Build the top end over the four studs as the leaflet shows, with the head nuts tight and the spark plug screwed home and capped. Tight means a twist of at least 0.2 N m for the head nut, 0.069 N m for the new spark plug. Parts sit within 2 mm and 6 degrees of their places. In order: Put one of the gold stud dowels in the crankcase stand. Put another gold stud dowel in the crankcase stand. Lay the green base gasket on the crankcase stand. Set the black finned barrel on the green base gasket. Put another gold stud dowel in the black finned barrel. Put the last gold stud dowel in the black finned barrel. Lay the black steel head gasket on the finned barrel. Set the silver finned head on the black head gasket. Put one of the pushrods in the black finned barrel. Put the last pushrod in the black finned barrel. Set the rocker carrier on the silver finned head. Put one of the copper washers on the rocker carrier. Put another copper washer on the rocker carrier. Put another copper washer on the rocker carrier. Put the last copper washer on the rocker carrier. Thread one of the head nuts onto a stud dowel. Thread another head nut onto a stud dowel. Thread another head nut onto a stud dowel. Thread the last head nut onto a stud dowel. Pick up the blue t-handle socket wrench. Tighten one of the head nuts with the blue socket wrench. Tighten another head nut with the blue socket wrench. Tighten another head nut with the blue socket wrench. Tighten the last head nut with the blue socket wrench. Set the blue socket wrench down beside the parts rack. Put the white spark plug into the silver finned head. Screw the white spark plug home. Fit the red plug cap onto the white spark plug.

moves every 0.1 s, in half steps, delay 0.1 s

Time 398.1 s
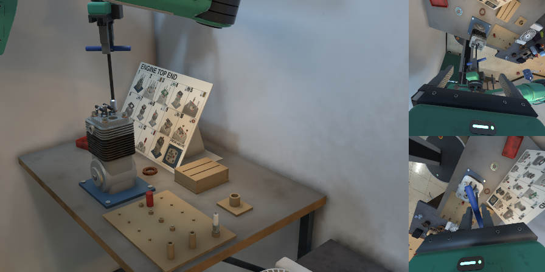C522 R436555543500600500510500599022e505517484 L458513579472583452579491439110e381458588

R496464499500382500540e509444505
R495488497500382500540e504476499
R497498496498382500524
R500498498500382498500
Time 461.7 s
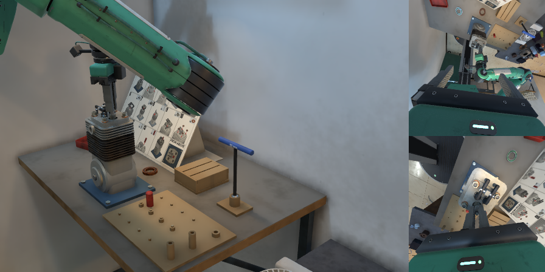C522 R438591529501600500520500598010e493555459 L458513578472583452579491439110e381458589

hold
hold
hold
hold
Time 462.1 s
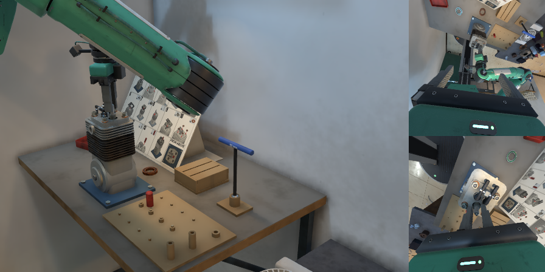C522 R437591529501600500520500598021e493555459 L458513579472583452579491439110e381458589

hold
hold
R496498499502460502500
R494498499500416502500
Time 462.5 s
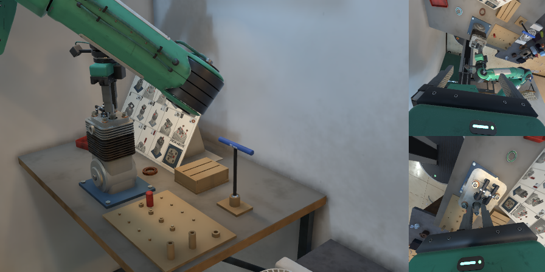C522 R437591529501600500517500599021e493555459 L458513578472583452579491439110e381458589

R496496499500398500500
R498496498500396500500e527458516
R498498498500396500500
R500498498500396500500
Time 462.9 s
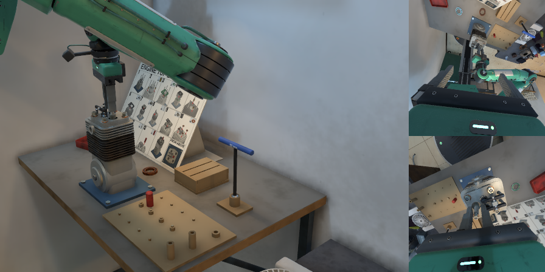C522 R437591529500600500444500583021e498547461 L458513579472583452579491439110e381458588

R500498498500396500500
R498498500500402498488e517462518
R498498500500438498500
hold
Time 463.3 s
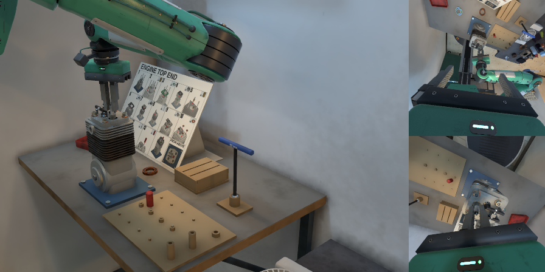C522 R438591529500600500403500522010e503538464 L458513578472583452579491439110e381458588

hold
hold
R494498501500500502497
hold
hold
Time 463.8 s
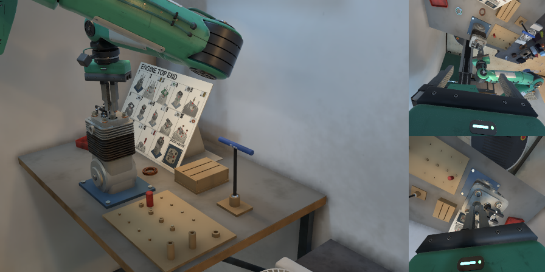C522 R438591529500600500402500521010e503538464 L458513578472583452579491439110e381458589

R494498501500514500500
R494498501500528500500
R494498501500534500500
R492498501500534500500
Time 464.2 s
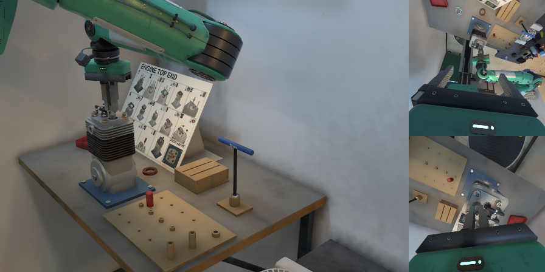C522 R438591529500600500405500530010e503539463 L458513578472583452579491439110e381458589

R492498501500534500500
R492498501500532500500
R492498501500524500500
R492498501500516502500
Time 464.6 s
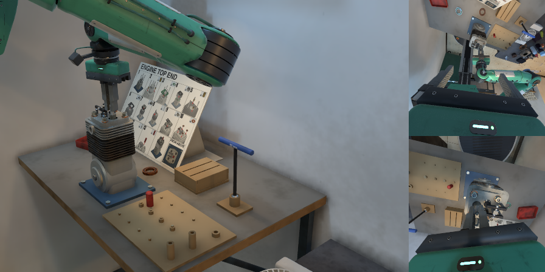C522 R438591529500600500414500552010e501542463 L458513578472583452579491439110e381458589

R492498501502514502500
R496498501500500500500
hold
hold
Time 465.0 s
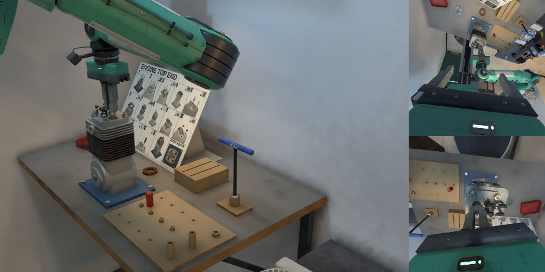C522 R438591529500600500418500557010e501543462 L458513578472583452579491439110e381458589

hold
hold
R496498501500500500511
hold
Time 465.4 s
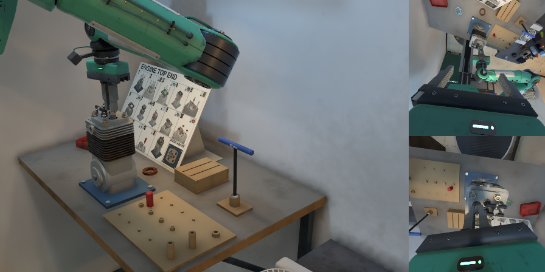C522 R438591529500600500417500556014e501542462 L458513578472583452579491439110e381458589

hold
hold
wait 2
R498486498
R498472498500500500511
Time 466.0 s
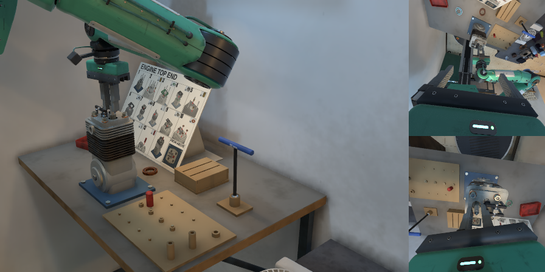C522 R438591529500600500417500556021e501542462 L458513578472583452579491439110e381458589

R500454498
R505446493
R519462477
R533490461500498500500
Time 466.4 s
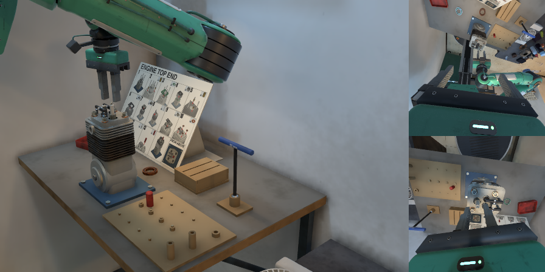C522 R439582528500600500417500556032e503539463 L458513579472583452579491439110e381458589

R549522445500496500500
R563544434500496500500
R569558430500496500500
R565568432500496500500e507466394
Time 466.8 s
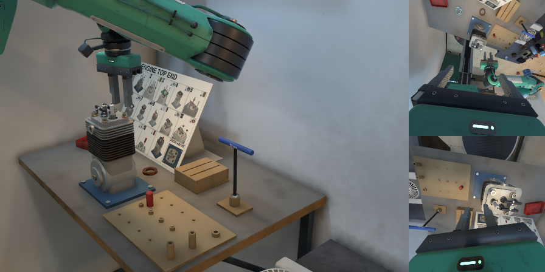C522 R449586517500600500416500554032e507535445 L458513578472583452579491439110e381458589

R551578446
R535584463500498498500
R517588479
R507588491
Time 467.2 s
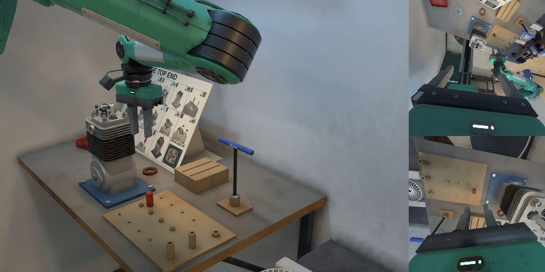C522 R461603506500600500415500552032e507531427 L458513578472583452579491439110e381458589

R500590498
R498592500
R498588502
R498580502e486530516
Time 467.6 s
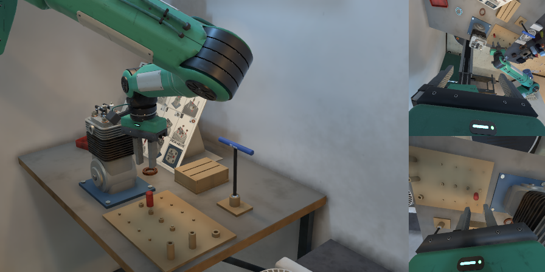C522 R462623505500600500415500552032e503538427 L458513579472583452579491439110e381458589

R498558500
R498534500
R498514498
hold
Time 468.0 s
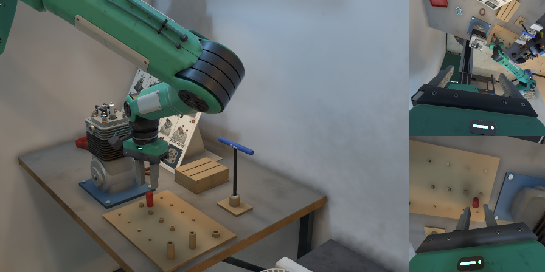C522 R463636505500600500415500552032e501544429 L458513579472583452579491439110e381458589

hold
hold
hold
R500506498
R501514496500498500500
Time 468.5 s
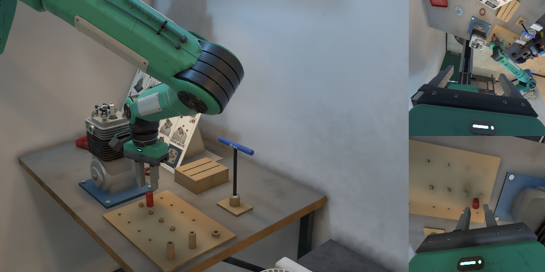C522 R463638505500600500415500552032e500544429 L458513579472583452579491439110e381458589

R501520494
R501522496
R498520498
R496516501
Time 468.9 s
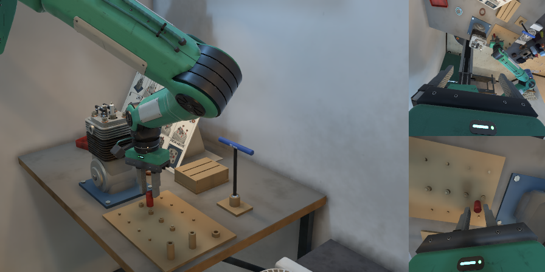C522 R463642504500600500414500551032e500545429 L458513578472583452579491439110e381458589

R496508501
hold
hold
R498498500502500500483
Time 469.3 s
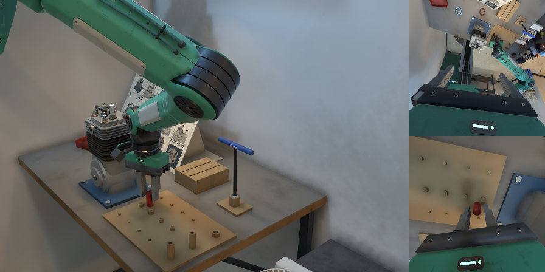C522 R463644504500600500414500551032e499546430 L458513579472583452579491439110e381458589

hold
R498498498500500500500
hold
R498498500500500500496
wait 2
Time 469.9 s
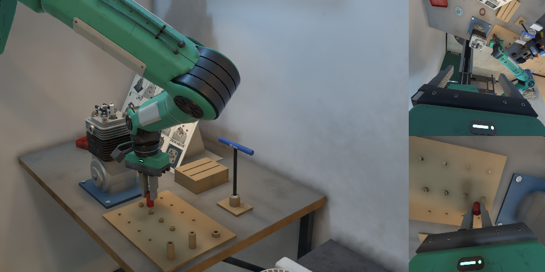C522 R463644504500600500414500551018e499546429 L458513579472583452579491439110e381458589

hold
R498486498
R498470498
R498444498
R498418498
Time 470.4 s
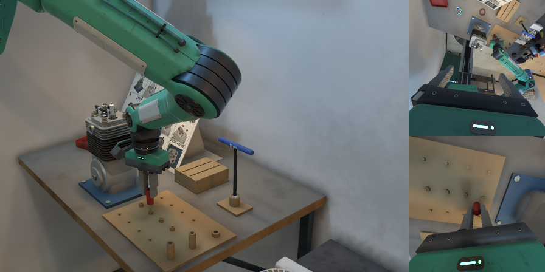C522 R463641504500600501414499551018e500545429 L458513579472583452579491439110e381458589

R498392500e525454490
R494376503e527448494
R491370507
R484370516498502500500
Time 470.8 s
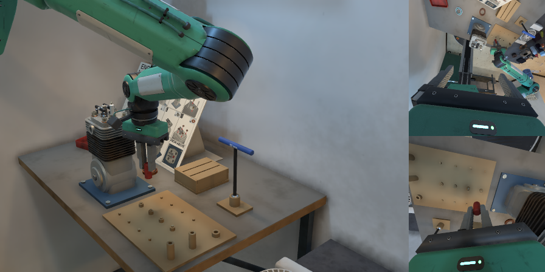C522 R463619504500600501414499551018e504536426 L458513578472583452579491439110e381458589

R466380531498504500500
R444392548498506500500
R432406562498506500500
R429416571500506500500e497518622
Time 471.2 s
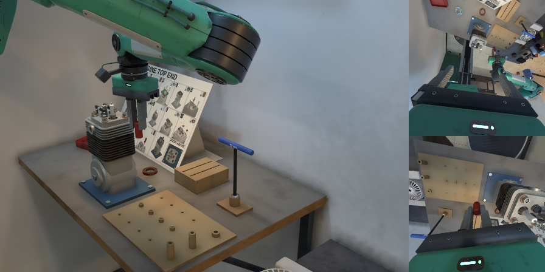C522 R456593510500600501416500554018e507532433 L458513578472583452579491439110e381458589

R431426566500506500500e491512622
R437438557500506500500
R452456543500506500500
R468476529
